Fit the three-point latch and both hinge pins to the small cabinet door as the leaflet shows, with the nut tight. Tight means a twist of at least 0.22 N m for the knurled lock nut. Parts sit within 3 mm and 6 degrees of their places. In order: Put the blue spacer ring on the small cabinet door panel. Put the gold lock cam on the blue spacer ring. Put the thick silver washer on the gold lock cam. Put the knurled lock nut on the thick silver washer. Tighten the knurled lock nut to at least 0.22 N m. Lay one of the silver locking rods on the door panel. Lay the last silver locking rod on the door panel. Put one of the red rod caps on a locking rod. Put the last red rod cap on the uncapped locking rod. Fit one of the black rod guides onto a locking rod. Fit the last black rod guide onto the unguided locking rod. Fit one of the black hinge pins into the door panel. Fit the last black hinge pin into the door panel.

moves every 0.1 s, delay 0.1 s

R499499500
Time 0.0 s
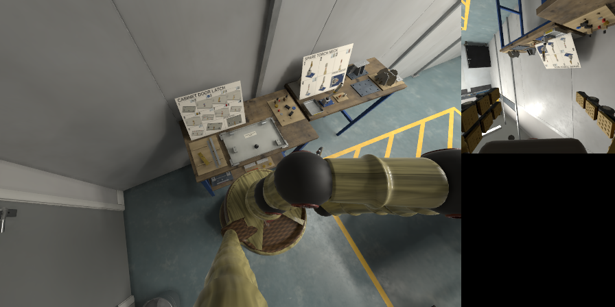C566 R627674327547511588412497547132e590562267

B500499500
B499495500
B497490500
B496485500
R501499500 B494480500
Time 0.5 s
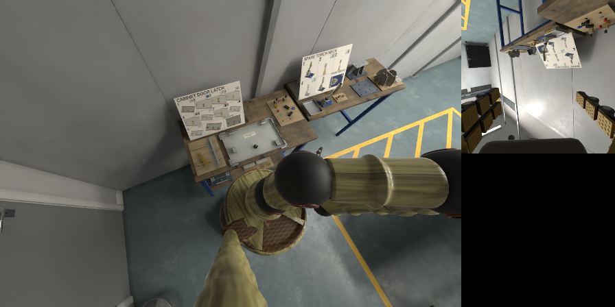C566 R628674327547511588412497548132e591562267

B493475500
B492470500
B491466500
B490463500
B489459500
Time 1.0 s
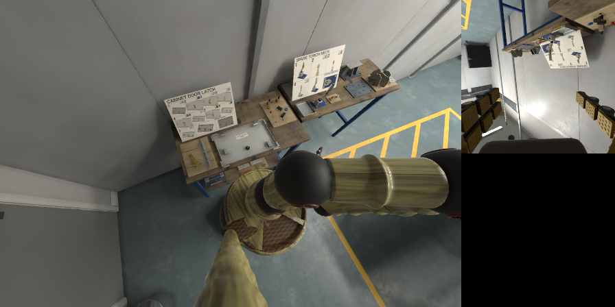C566 R627674327547511588412497548132e589562267

B488456500
B487454500
B487452499
B487450499
B486449500
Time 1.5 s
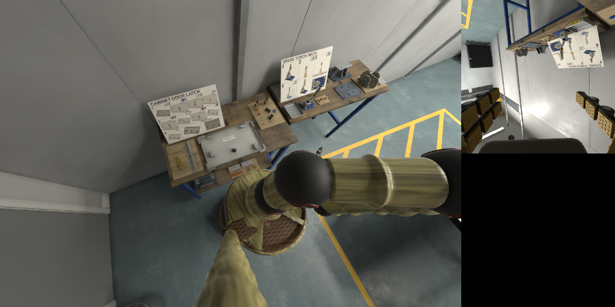C566 R627674327547511588412497548132e588562267

B486448500
B486448500
B486449500
B486451500
B487452500
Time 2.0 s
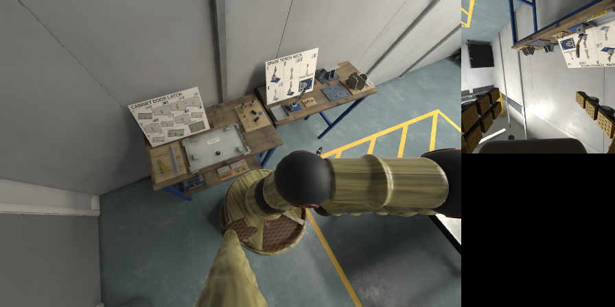C566 R627674327547511588412497547132e587562267

B488454500
B489457500
B489461500
B490464500
B491468500
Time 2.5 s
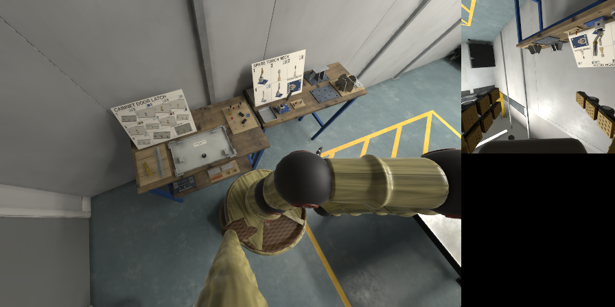C566 R627674327547511588412497547132e587562266

B493472500
B494477499
B495481499
B496486500
B498492500
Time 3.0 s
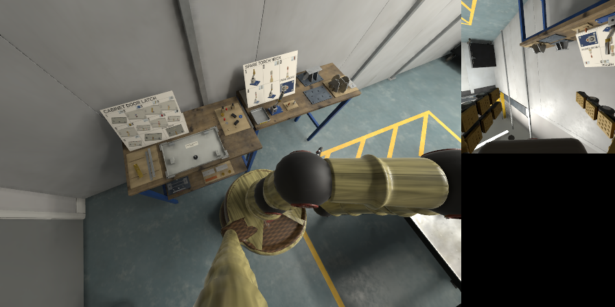C566 R626674327547511588412497547132e589562267

hold
hold
hold
hold
hold
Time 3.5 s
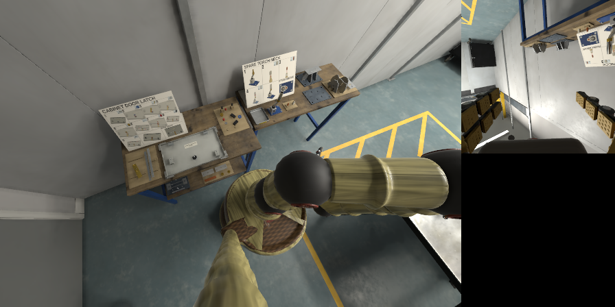C566 R627673327547511588412497547132e590562267

hold
hold
hold
R495498504500498500500
R491499510499495499500
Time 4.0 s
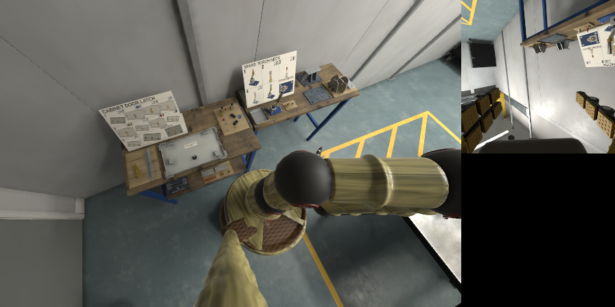C566 R627674327547511588412497547132e590562267

R485499520497490498500
R477498528496485498500
R466498535495479497500
R457499539493475496500
R453500539493473495500
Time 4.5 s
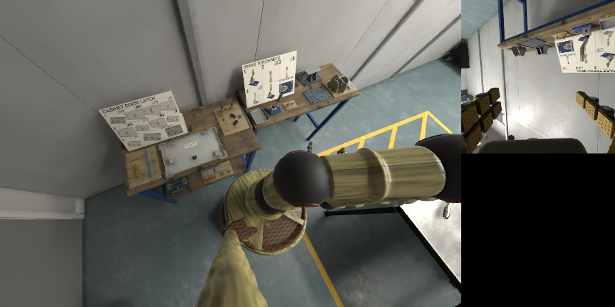C566 R615674341524515596403502524132e589560273

R451501535493472494500
R450502529492472493500
R450502524492473492500
R451503518493473491500
R452504514493473491500
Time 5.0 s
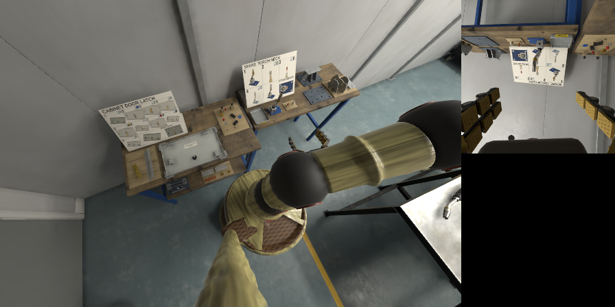C566 R590675356480528594404514476132e583554284

R455504510493473490500
R457505507493474489500
R459505504494474488500
R461505501494474488500
R465505499495475488500
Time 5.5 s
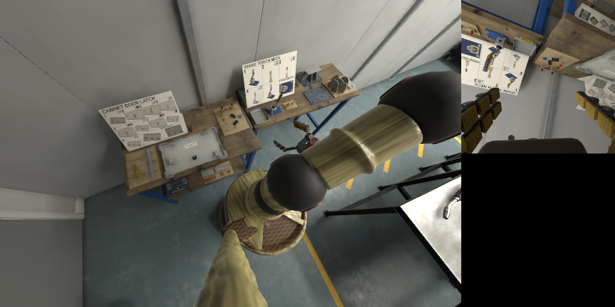C566 R568679361448546572430525433132e575549293

R469505498496475487500
R473505496497475486500
R476504496498476485500
R478503496498476485500
R481502497499476485500
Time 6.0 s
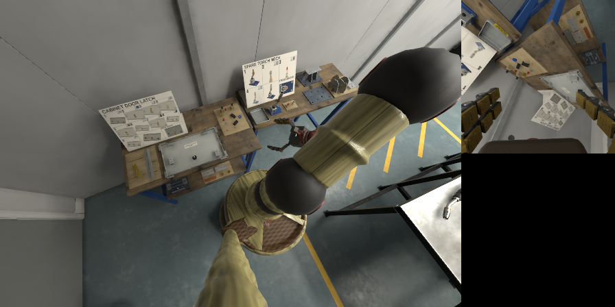C566 R554682360436564543473533410132e565545298

R484502498500476485500
R486501500501477484500
R489499502503477484500
R490497504504477484500
R491495507504478485500
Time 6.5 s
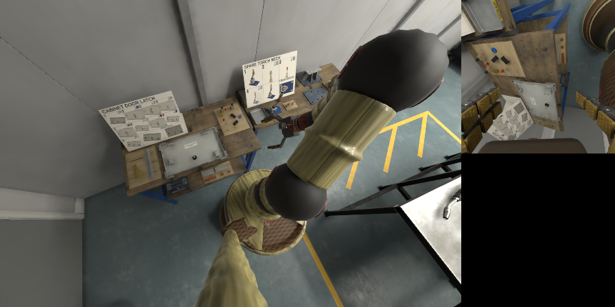C566 R546684360445581518523535409132e555540300

R491494510505478485500
R491492513506478484500
R490490515507478485500
R489488517509478485500
R488486519510478486500
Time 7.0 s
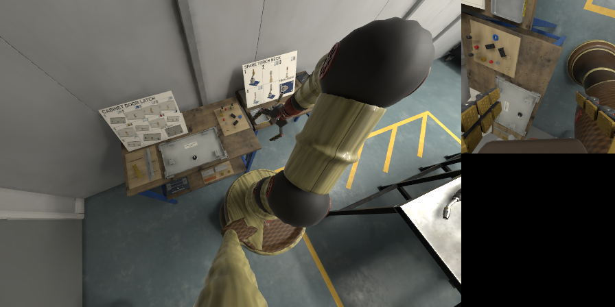C566 R542680367464593508565531431132e545537298

R485483522510478486500
R483480524511478487500
R480478526512479487500
R477477526513479488500
R472473527514478489500
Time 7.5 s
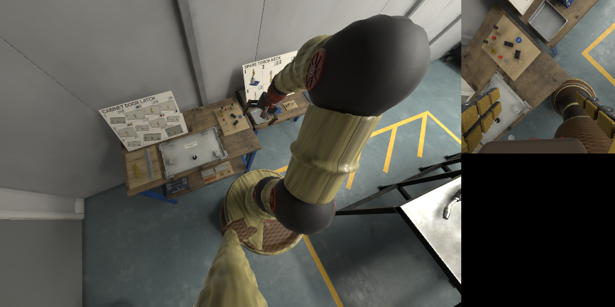C566 R533672380484597517593521468132e538533292

R469470527514478490500
R465468526514478491500
R462468525515479491500
R464470521514482493500
R470475514511486496500
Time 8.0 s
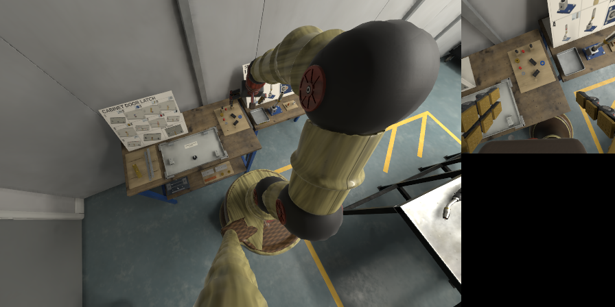C566 R515656394492593536599505510132e534531285

R480482508507490498500
R488488505505494499500
R495494502502497500500
hold
hold
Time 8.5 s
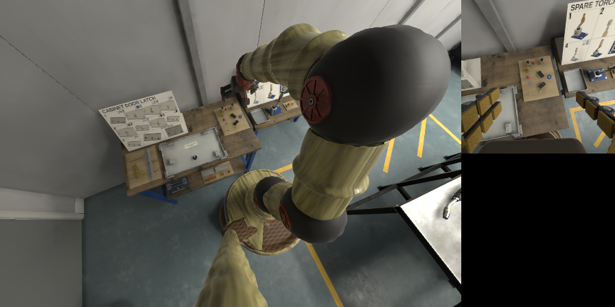C566 R507650398490589544597499523132e534531282

hold
R501498499
hold
R502497498
hold
hold
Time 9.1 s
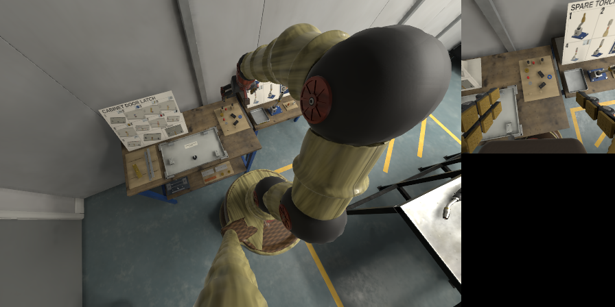C566 R507650398490589544597500523132e534530282

hold
hold
hold
R501502499e500505502
R501507499e500510502
R501514499e500516502
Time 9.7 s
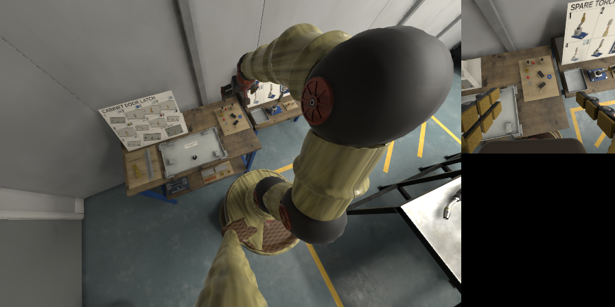C566 R507650397490589544597500523132e534530282

R501518500e500520502
R501523499e499524503
R501526499e499525504
R501527499e499525504
R501525499e499525504
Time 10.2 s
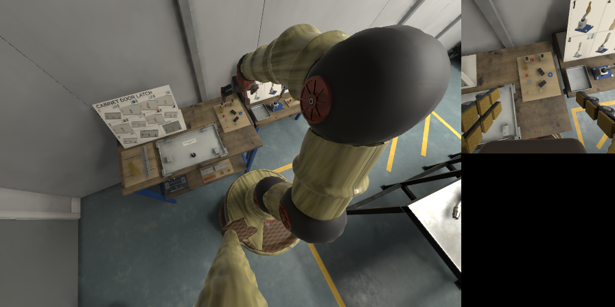C566 R507651398490590543597500523132e534529282

R501522499e500524502
R501521499e500523501
R501521499e500523502
R501521499e499523502
R501522499e499523502
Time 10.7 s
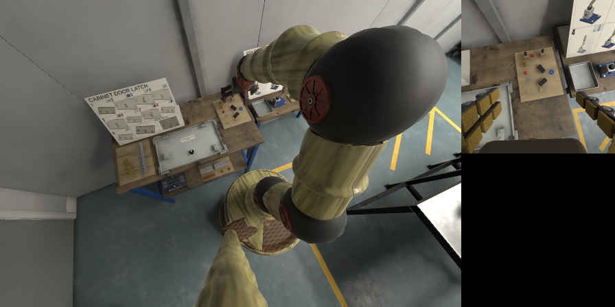C566 R507651398490589544597500523132e533530283

R501522499e499523502
R501521499e499523502
R501520499e500523502
R501521499e499523502
R501521500e499523502
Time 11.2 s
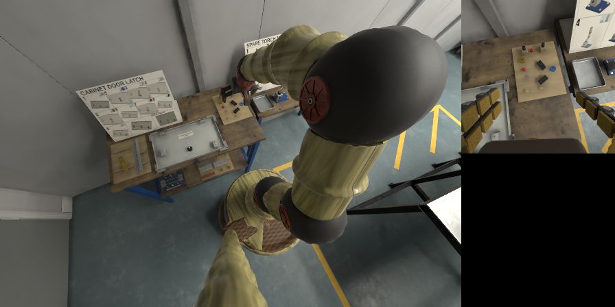C566 R507651397490589544597500523132e533531283

R501521500e499523503
R501520499e500522502
R501520499e500521502
R501520499e499521502
R501517499e500521501
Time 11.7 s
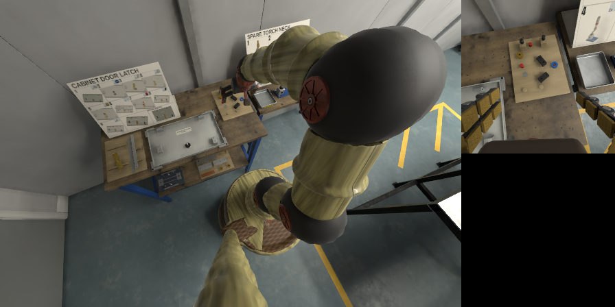C566 R507651398490589544597500523132e533530283

R501512499e500520498
R500506500e500513499
hold
hold
hold
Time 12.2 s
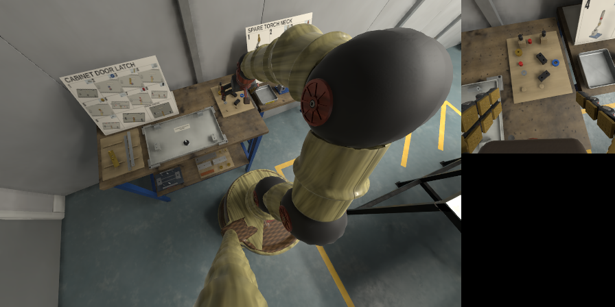C566 R507649398490589544597500523132e534531282

hold
hold
R502500501499502501460
R503502505497506502460
R504505512494512504460
R506508518492517506500
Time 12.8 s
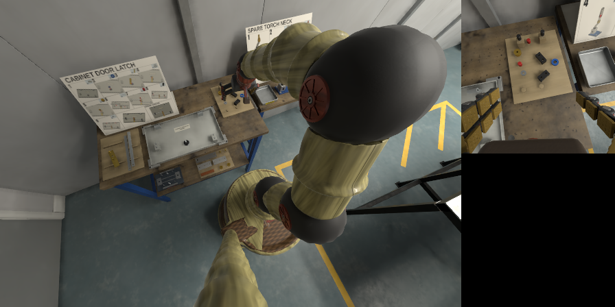C566 R508650399490590542598502520132e533531284

R507511523490522507460
R508512525488526507460
R509513527487529507460
R509513527488530506460
R509513527488529504460
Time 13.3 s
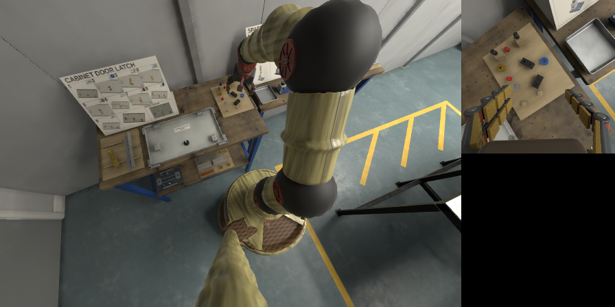C566 R511656411494596527597513477096e530535304

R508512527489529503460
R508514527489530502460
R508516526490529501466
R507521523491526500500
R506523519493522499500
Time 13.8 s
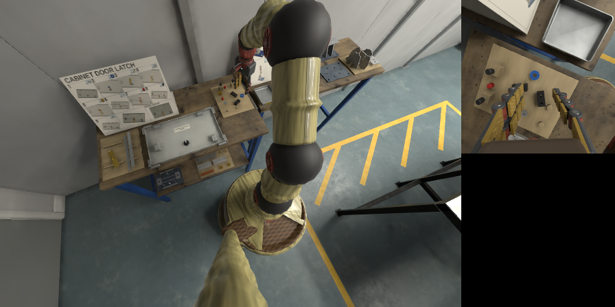C566 R515664425498600508570507429051e528545328

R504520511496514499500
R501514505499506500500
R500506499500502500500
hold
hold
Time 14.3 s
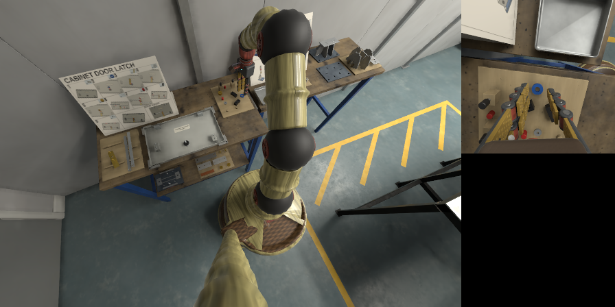C566 R517674430500600499552500415035e527553339

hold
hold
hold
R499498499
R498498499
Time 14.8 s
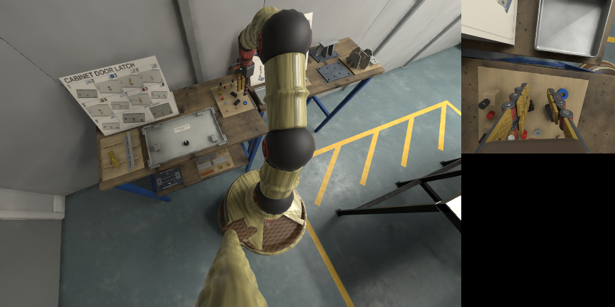C566 R516674430500600500552500415035e527553339

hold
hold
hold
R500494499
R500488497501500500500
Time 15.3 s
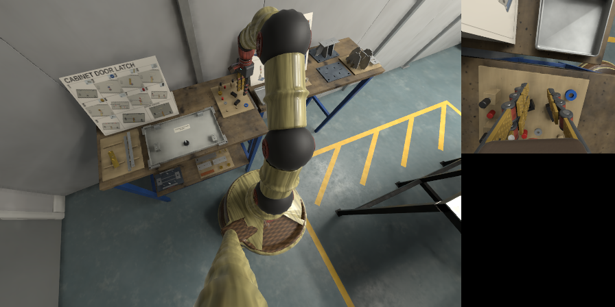C566 R516674430500600500552500415035e527553339

R502478491504500500500
R505473482506500501500
R510480467505500501500
R513494457501500500500
R511512462497500499500
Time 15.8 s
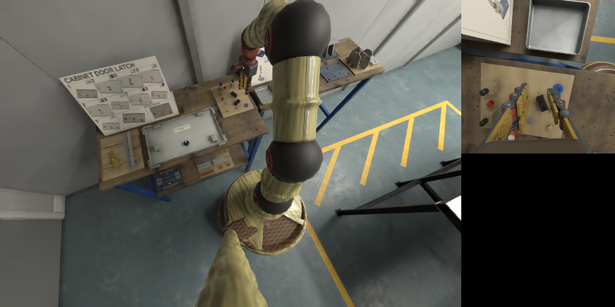C566 R519665421499600507552506415035e529545328

R507521476494500499500
R503523488494500499500
R501516496
hold
R501500497
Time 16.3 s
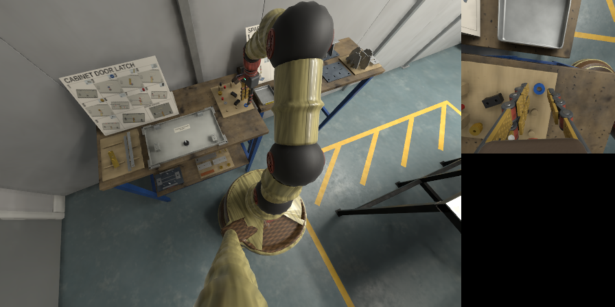C566 R521674412500600500552500415035e530545325

hold
hold
R499503500
R499508499
R500512498499500500500
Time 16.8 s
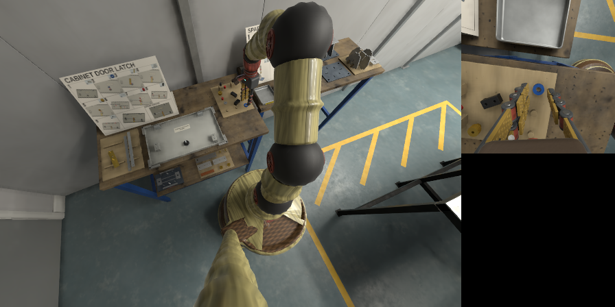C566 R521675413500600501552500415035e530545326

R500513498
R500511499
R500508499
R500503499
hold
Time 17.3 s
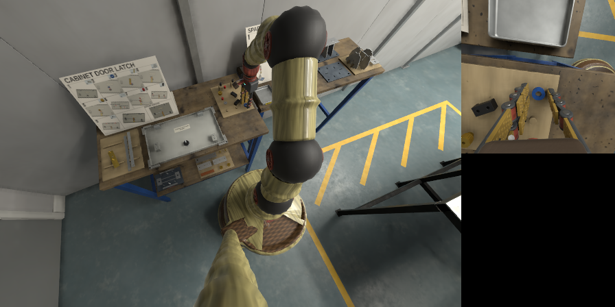C566 R522682412500600499552499415035e530548330

R500499499
R500499499500500500479
hold
hold
hold
hold
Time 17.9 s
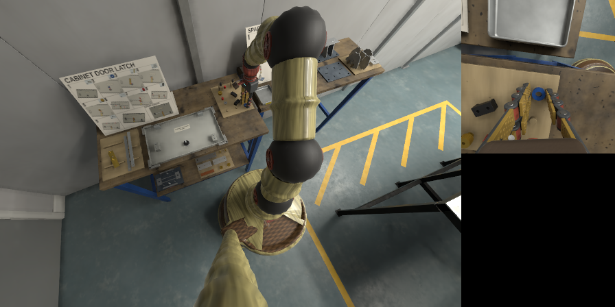C566 R522682412500600500552500415025e530548330

hold
hold
hold
hold
hold
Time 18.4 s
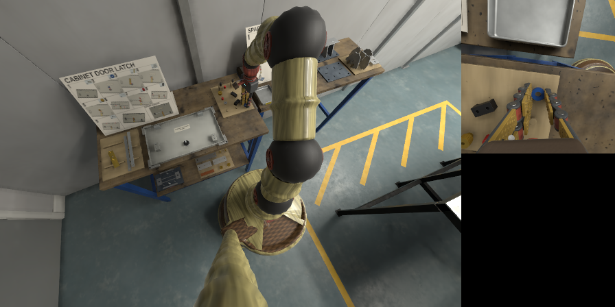C566 R522682412500600500552500415023e530548330

R500493499
R499485498
R495471495503498501500
R489463490505495502500
R475464480511488503500
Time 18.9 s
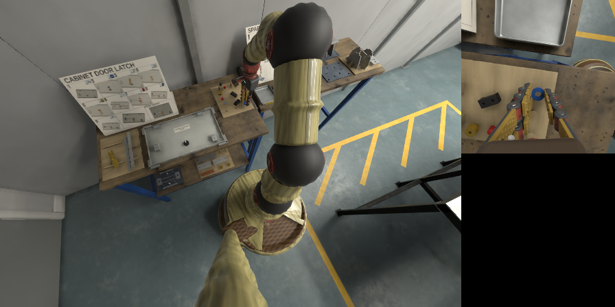C566 R519672410499600503555504417023e530543322

R460473470516481503500
R451483463519477503500
R449489462519477502500
R449493462516477501500
R449495462512476500500
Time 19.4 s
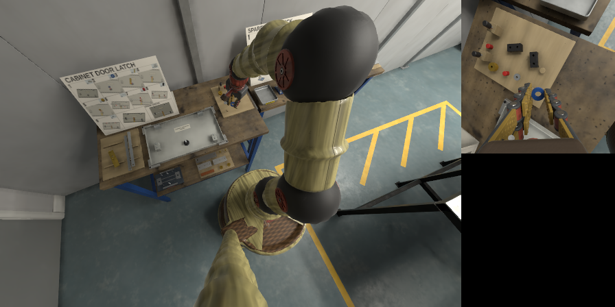C566 R499664396490595530578526443023e529534299

R450497462508476499500
R450498461504476498500
R449499460501476496500
R449501460498476495500
R449502460494476492500
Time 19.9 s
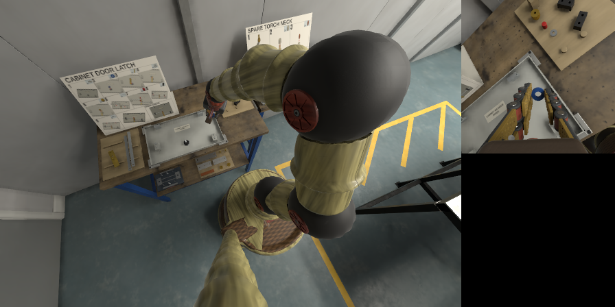C566 R473663376482592534595525484023e529532284

R450503460491476489500
R450505460488476487500
R452507461486477486500
R457509465485479488500
R465511471487482490500
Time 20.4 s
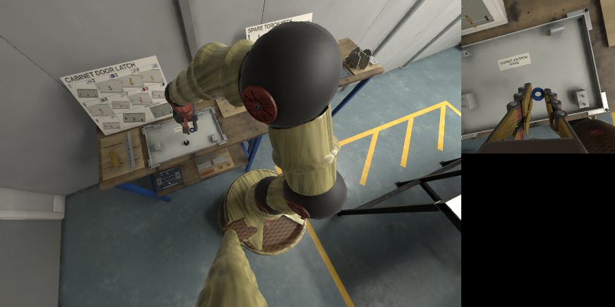C566 R447666355493599512597504522023e517533290

R479512481491489495500
R491511491495495498500
R499507497
R500501499499499500500
hold
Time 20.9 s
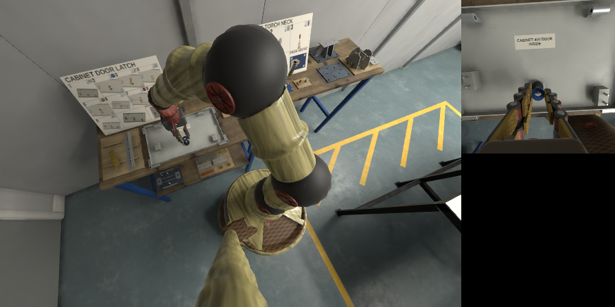C566 R440671348500600500593500536023e505537296

hold
R501499500
hold
R503499500
R503499501
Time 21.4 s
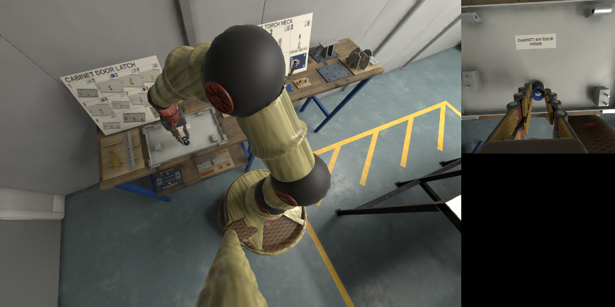C566 R439671348500600500593500536023e505538297

hold
hold
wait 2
R501499498
R501501497
R501502498
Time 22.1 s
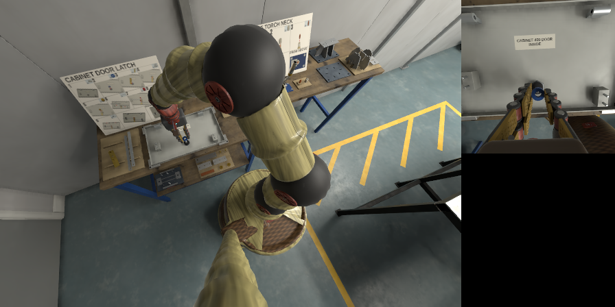C566 R440672348500600500593500536023e505538297

R501503499
R501503500
R501503500
R501503499
R501503499
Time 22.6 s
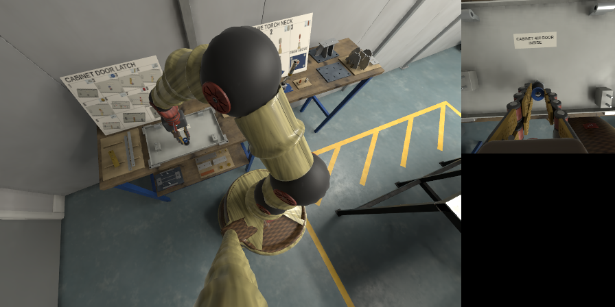C566 R440674348500600500593500536023e504538297

R501503499
R501503500
R502503500
R502503500
R501502499
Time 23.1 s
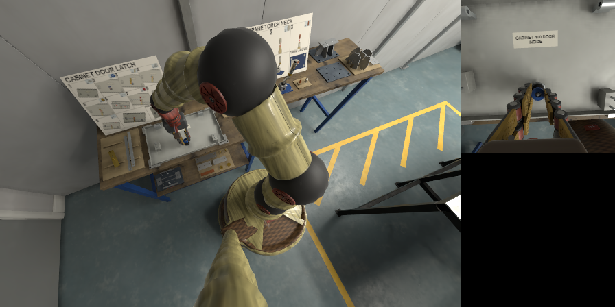C566 R440676348500600500593500536023e503539298

R501502499
R501501500
R502502500
R501502500
R501502499
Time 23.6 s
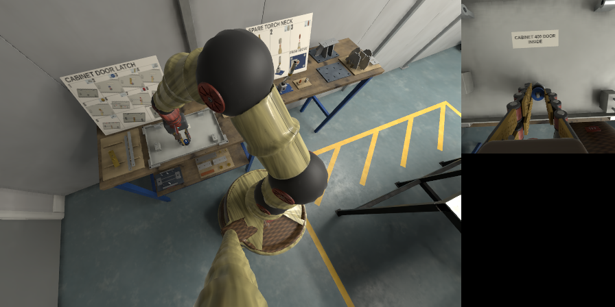C566 R440678348500600500593500536023e502540299

R501502499
R502503499
hold
hold
R501498500
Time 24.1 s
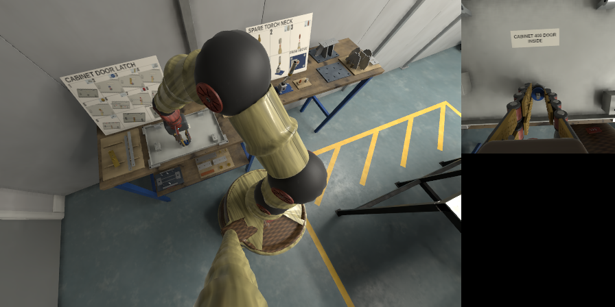C566 R439680348500600500593500536023e501540299

hold
hold
hold
R502498499
hold
R502499499500500500510
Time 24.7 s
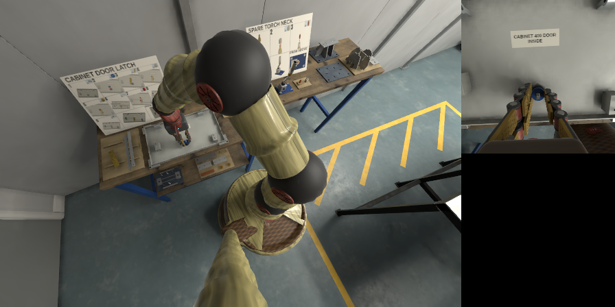C566 R440680348500600500593500536023e501540299

hold
hold
R501498500
hold
hold
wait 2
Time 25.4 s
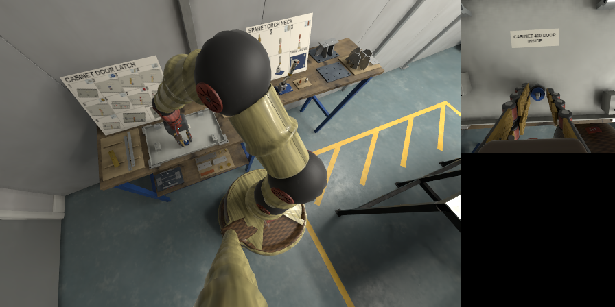C566 R440680348500600500593500536033e501540299

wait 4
R501498499
hold
hold
hold
R501493499
R499485498501500501500
R492474497502499504500
R482467494504498508500
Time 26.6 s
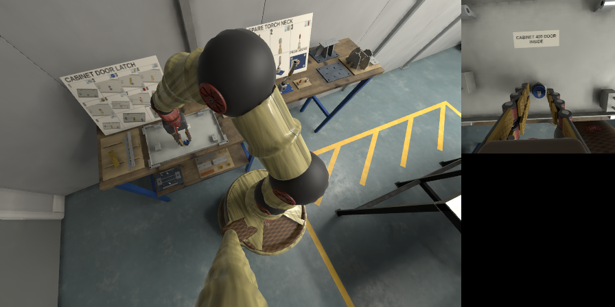C566 R439676347499600501593500536033e502539298

R465469491508497514500
R450478486510495518500
R441487483511494519500
R438491484510494518500
R439494483508493514500
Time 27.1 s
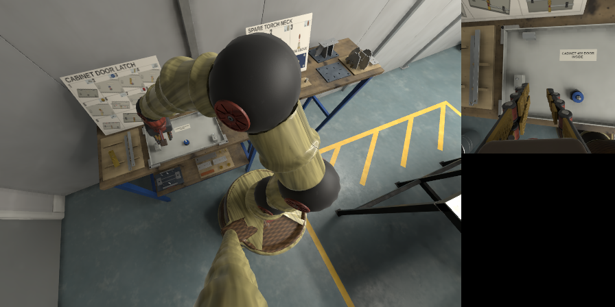C566 R416665341473595515588518545033e507536289

R440495483505493510500
R440497482502493506500
R440498482499493501500
R440501482496493495500
R441503482493493490500
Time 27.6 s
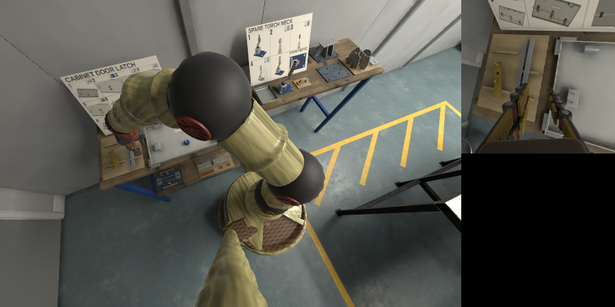C566 R384664332462591516580523556033e494541289

R450504484492494486500
R459503486491495485500
R465503488491496485500
R468504489491496485500
R470507490492496486500
